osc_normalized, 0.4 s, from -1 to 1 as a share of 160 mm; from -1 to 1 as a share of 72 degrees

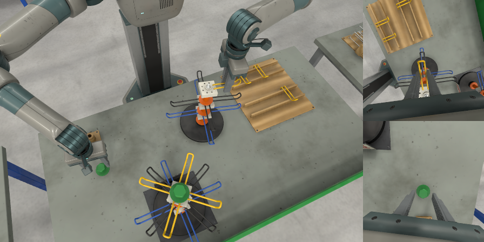R 592 -445 50, 0 0 -100, -12 -99 0, 57. L 571 95 261, 0 0 -100, 97 -23 0, 21. Base. Camera 975 -267 944, -43 20 -88, 40 92 1

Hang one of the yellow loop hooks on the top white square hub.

[0.000, 0.000, 0.000, 0.000, 0.000, 0.000, 0.11, 0.000, -0.002, -0.003, 0.000, 0.000, 0.000, 0.41, 0.000, 0.000, 0.000]
